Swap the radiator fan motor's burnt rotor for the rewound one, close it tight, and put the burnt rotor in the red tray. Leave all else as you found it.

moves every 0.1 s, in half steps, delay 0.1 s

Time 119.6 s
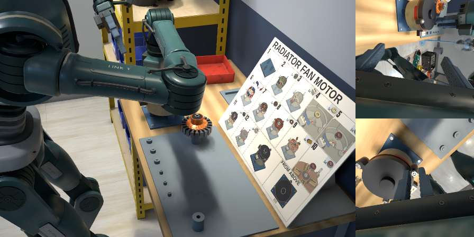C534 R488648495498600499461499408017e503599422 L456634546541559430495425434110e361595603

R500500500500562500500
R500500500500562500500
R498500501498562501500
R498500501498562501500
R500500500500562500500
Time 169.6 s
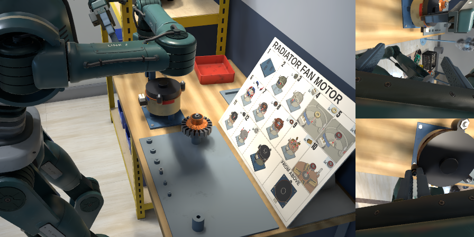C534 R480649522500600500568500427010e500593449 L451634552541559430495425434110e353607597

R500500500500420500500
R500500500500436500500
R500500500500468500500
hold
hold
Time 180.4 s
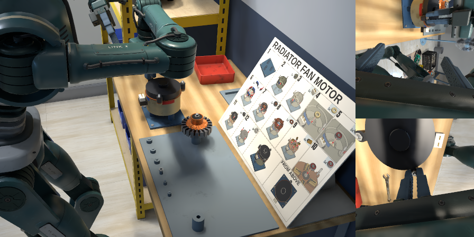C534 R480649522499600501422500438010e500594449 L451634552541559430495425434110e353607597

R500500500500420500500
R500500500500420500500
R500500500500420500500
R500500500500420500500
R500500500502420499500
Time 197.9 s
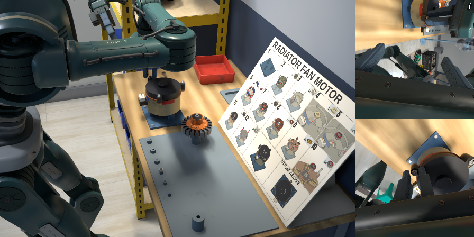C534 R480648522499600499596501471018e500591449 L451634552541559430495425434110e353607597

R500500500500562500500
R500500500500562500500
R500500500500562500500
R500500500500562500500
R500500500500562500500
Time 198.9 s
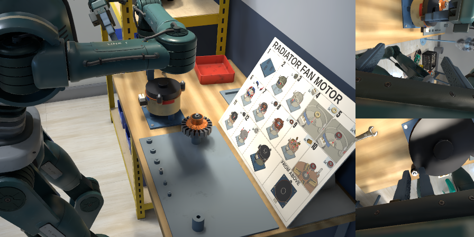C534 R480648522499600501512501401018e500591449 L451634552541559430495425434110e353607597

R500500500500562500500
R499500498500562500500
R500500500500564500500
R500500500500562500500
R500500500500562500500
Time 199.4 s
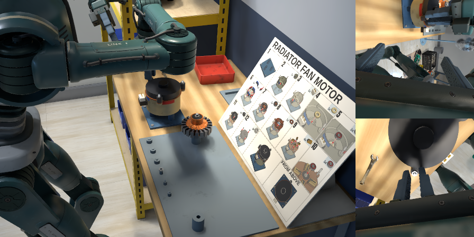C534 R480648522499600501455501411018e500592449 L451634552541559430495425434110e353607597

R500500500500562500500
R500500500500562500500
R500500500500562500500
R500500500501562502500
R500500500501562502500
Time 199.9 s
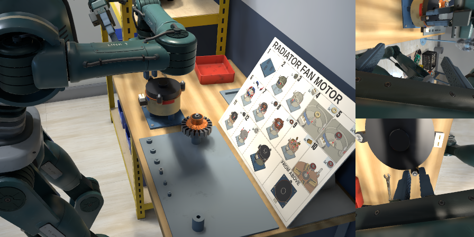C534 R480648522500600502414501450018e500592448 L451634552541559430495425434110e353607597

R500500500498562501500
R500500500498560501500
R500500500500562500500
R500500500500564500500
R500500500500550500500
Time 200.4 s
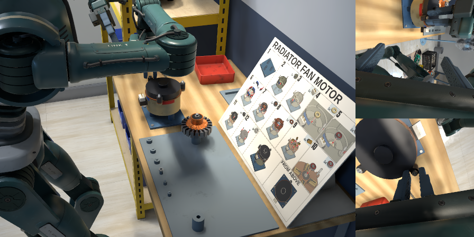C534 R480648522500600502400500506018e500593448 L451634552541559430495425434110e353607597

R501500502500524500500
hold
R500500500
R499500498500500500500
hold
hold
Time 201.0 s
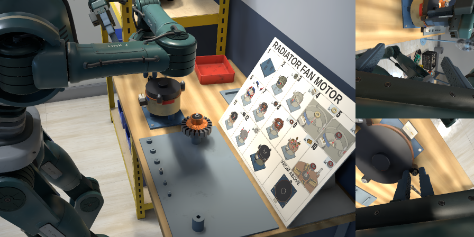C534 R480648522500600502403500523018e500593449 L451634552541559430495425434110e353607597

hold
R500500500500500500492
hold
R500500500500500500495
hold
hold
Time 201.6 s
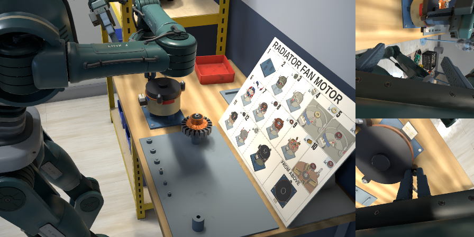C534 R480648522500600502403500523010e500593448 L451634552541559430495425434110e353607597

R500500500500500500496
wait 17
R500500500500484500500
R500500500500454500500
R500500500500430500500
R500500500502422499500
R500500500502420499500
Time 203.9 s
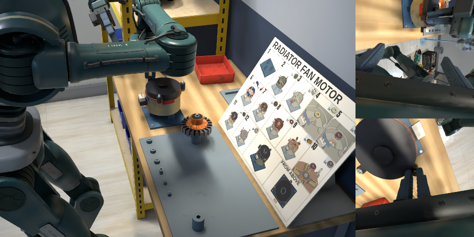C534 R480648522500600502400500493010e500593448 L451634552541559430495425434110e353607597

R500500500500420500500
R500500500499418498500
R500500500499420498500
R500500500500420500500
R500500500500420500500
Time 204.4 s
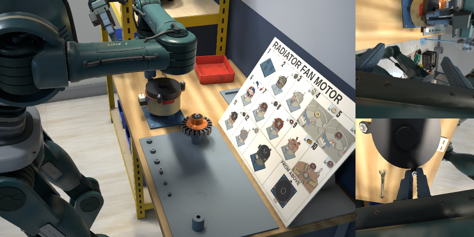C534 R480648522499600501432501427010e500592449 L451634552541559430495425434110e353607597

R500500500500420500500
R500500500500420500500
R500500500500420500500
R500500500500420500500
R500500500500420500500
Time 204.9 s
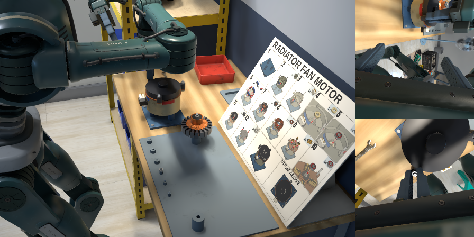C534 R480648522499600501500501400010e500591449 L451634552541559430495425434110e353607597

R500500500500420500500
R500500500500420500500
R500500500502420499500
R500500500502420499500
R500500500500420500500
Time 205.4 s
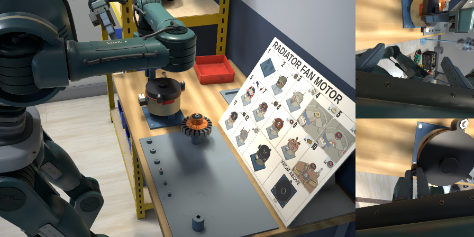C534 R480648522499600500568501426010e500591449 L451634552541559430495425434110e353607597

R500500500500420500500
R500500500500436500500
R500500500500466500500
hold
hold
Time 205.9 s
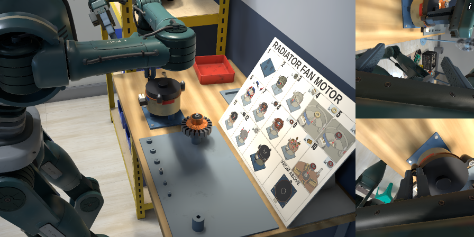C534 R480648522499600499597501477010e500590450 L451634552541559430495425434110e353607597

R500500500500500500500
hold
R500498500
R498498501
R498496501
hold
R500500500
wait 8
R498500501
hold
hold
hold
hold
hold
hold
hold
R498500501500500500514
R498500501500500500508
hold
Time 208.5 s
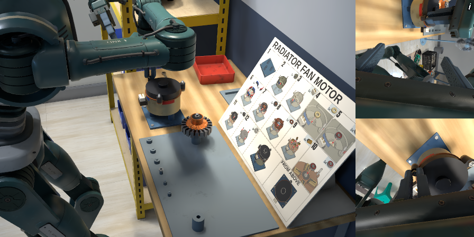C534 R480648522499600499597500478015e500590450 L451634552541559430495425434110e353607597

hold
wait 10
R500502497
hold
hold
hold
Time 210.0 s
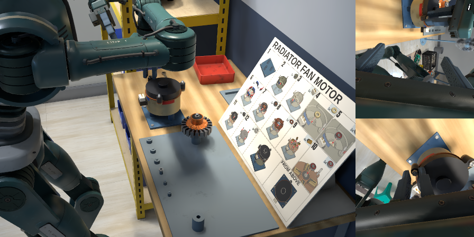C534 R480649522499600499597500478018e500590450 L451634552541559430495425434110e353607597

R500500500500500500495
hold
R500500500500500500496
hold
R498500501500500500497
hold
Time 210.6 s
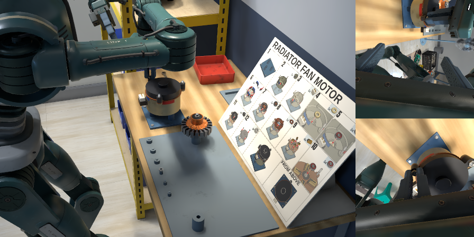C534 R480649522499600499597500478010e500590450 L451634552541559430495425434110e353607597

hold
hold
R500500500
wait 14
R500500500500500500508
hold
hold
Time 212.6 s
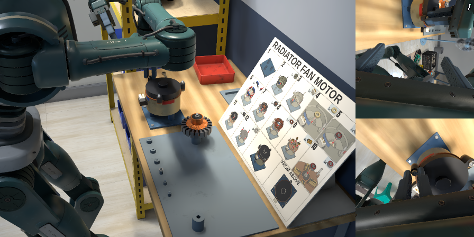C534 R480649522499600499597500478018e500590450 L451634552541559430495425434110e353607597

hold
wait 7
R500500500500514500500
R500500500500538500500
R500500500500556500500
R500500500500562500500
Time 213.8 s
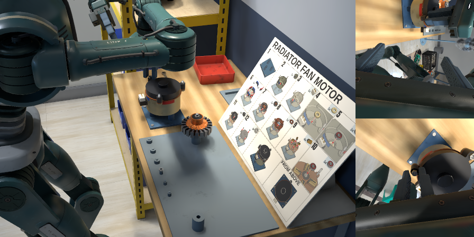C534 R480649522499600499592500460018e500590450 L451634552541559430495425434110e353607597

R500500500499562498500
R500500500499562498500
R500500500500562500500
R500500500500562500500
R500500500500562500500
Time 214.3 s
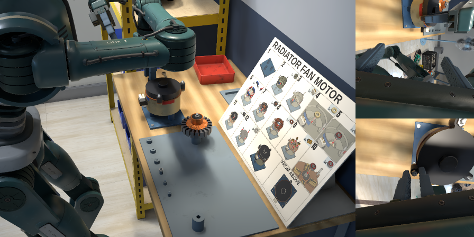C534 R480649521499600499554500416018e500590450 L451634552541559430495425434110e353607597

R500500500500562500500
R500500500500562500500
R500500500500562500500
R500500500500562500500
R500500500499562498500
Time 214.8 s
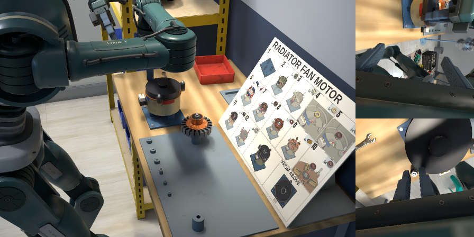C534 R480649521499600499500499400018e500591449 L451634552541559430495425434110e353607597

R499500498497562500500
R500500500500562500500
R500500500500562500500
R500500500500562500500
R500500500500562500500
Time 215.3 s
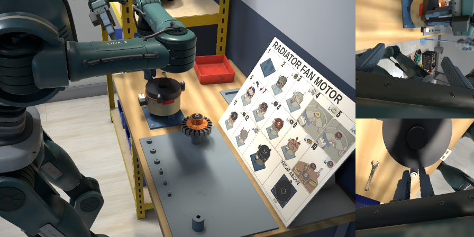C534 R480649521499600499445498417018e500591449 L451634552541559430495425434110e353607597

R500500500500562500500
R500500500500562500500
R501500502499562498500
R501500502499564498500
R498500501500562500500
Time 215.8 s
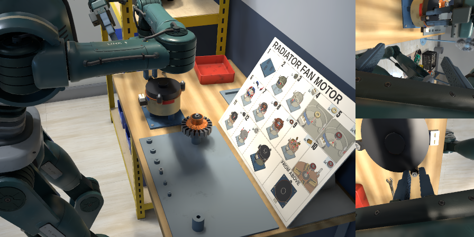C534 R480649522499600499408499461018e500592449 L451634552541559430495425434110e353607597

R500500500500562500500
R500500500500562500500
R500500500500562500500
R500500500500548500500
R500500500500524500500
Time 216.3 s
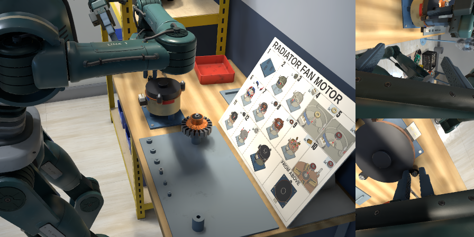C534 R480649522499600500401499517018e500592449 L451634552541559430495425434110e353607597

hold
hold
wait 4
R500500500500500500495
hold
R500500500500500500496
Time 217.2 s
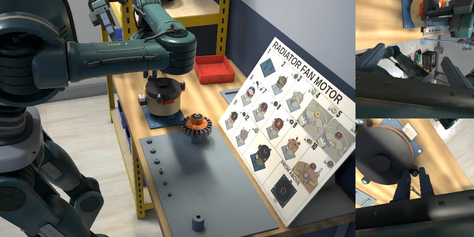C534 R480649522499600500403499523014e500592449 L451634552541559430495425434110e353607597

R500500500500500500496
hold
R500500500500500500497
hold
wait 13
R500500500500492500500
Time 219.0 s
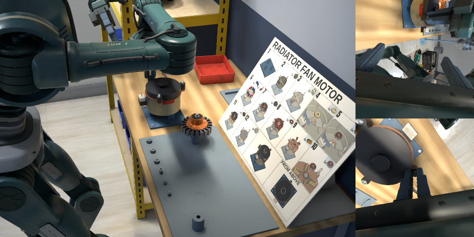C534 R480649522499600500403499523010e500592449 L451634552541559430495425434110e353607597

R500500500500480500500
R500500500500472500500
R500500500500470500500
R500500500500468500500
R500500500500468500500
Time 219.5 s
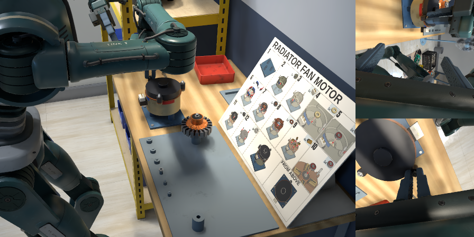C534 R480649522499600500400499502010e500592449 L451634552541559430495425434110e353607597

R498500501500470500500
R498500501500470500500
R498500501500470500500
R500500500500470500500
R500500500501468502500
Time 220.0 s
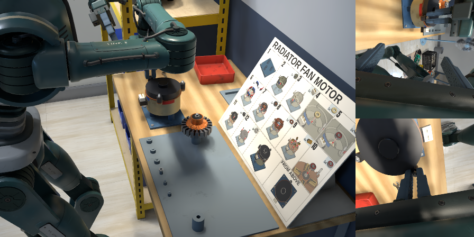C534 R480649522499600499404499473010e500592449 L451634552541559430495425434110e354607597

R500500500501468502500
R500500500500470500500
R500500500500470500500
R500500500500468500500
R500500500500470500500
